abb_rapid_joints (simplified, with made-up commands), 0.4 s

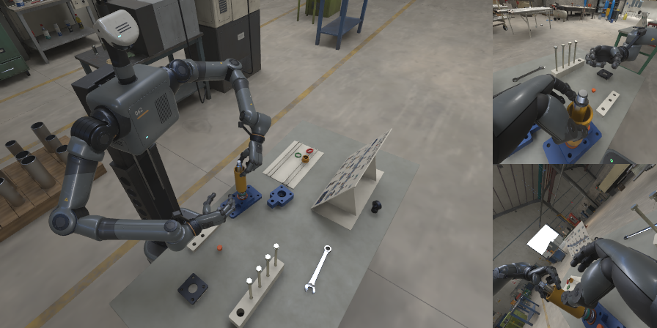R joints -5 50 -18 110 140 -39 -7, 450 -101 1015, -19 98 0, 98 19 1, 50, tips 17 13 124, 27 80 125, 6 80 124, -13 41 67. L joints 34 69 -51 120 102 -44 11, 441 82 989, -48 -43 -77, -73 67 8, 27, tips 17 -17 124, 26 -75 125, 6 -45 64, -14 -43 56. Torso joints 758. Base. Camera 863 -628 1839, -35 62 -70, 90 44 -6
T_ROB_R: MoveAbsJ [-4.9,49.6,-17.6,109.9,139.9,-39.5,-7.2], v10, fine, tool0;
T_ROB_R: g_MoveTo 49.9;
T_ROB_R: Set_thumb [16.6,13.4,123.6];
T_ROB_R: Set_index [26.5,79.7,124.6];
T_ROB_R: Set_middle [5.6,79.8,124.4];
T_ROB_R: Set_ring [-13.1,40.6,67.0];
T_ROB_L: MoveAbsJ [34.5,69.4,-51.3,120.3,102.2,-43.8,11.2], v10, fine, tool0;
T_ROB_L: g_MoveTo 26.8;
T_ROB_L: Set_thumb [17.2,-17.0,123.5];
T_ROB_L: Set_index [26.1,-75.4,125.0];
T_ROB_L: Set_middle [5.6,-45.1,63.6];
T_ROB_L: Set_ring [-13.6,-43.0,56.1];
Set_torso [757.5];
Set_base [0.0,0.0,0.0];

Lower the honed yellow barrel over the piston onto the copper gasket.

T_ROB_R: MoveAbsJ [-5.1,49.7,-17.6,110.0,139.9,-39.4,-7.3], v10, fine, tool0;
T_ROB_R: g_MoveTo 50.3;
T_ROB_R: Set_index [26.9,79.8,124.6];
T_ROB_R: Set_middle [5.6,79.5,124.3];
T_ROB_R: Set_ring [-13.1,40.2,67.1];
T_ROB_L: MoveAbsJ [34.6,68.9,-52.1,120.3,100.0,-42.9,11.7], v20, fine, tool0;
T_ROB_L: g_MoveTo 12.0;
T_ROB_L: Set_thumb [22.8,-42.1,117.5];
T_ROB_L: Set_index [24.1,-50.6,118.0];
T_ROB_L: Set_middle [5.6,-44.6,64.2];
T_ROB_L: Set_ring [-13.4,-42.6,56.5];
Set_base [0.0,0.1,0.0];
